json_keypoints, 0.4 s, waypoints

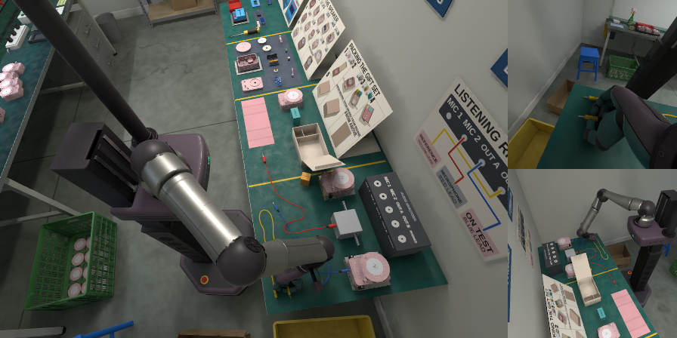R 403 -271 -4, 3 -44 -90, -100 -5 0, 2, tips 18 32 106, 19 53 108, 6 43 74, -10 40 66, -22 40 59. Base. Camera 402 -338 997, -12 49 -87, 99 4 -11
{"arm": {"points": [400.0, -218.3, 103.8, 414.0, -270.3, -4.0, 392.3, -271.4, -4.1], "thumb": [18.2, 31.6, 106.2], "index": [18.9, 53.2, 107.7], "middle": [6.2, 43.3, 74.3], "ring": [-9.7, 40.3, 65.6], "little": [-21.7, 39.6, 59.2]}, "base": [0.0, 0.0, 0.000]}

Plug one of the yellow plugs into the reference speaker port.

{"arm": {"points": [401.1, -218.7, 102.5, 414.3, -270.8, -5.3, 394.3, -271.8, -5.4], "thumb": [18.2, 36.8, 104.1], "index": [20.0, 50.2, 105.5], "middle": [6.2, 43.3, 71.3], "ring": [-9.7, 40.3, 62.6], "little": [-20.7, 39.6, 56.2]}, "base": [0.1, 0.0, 0.000]}
